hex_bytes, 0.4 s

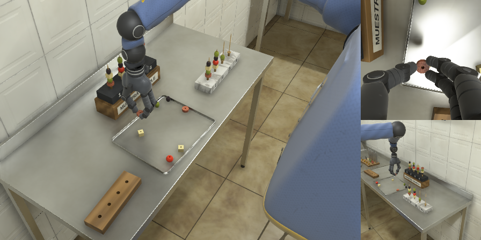R -150 967 1020, -1 100 0, 89 1 -45, 15, tips 0 -19 177, 15 19 178, -15 19 179. Base. Camera 1070, 0 71 71, 100 0 0

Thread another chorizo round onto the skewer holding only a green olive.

C2092268F8107F682AFEF800800800800800800800800800800800800
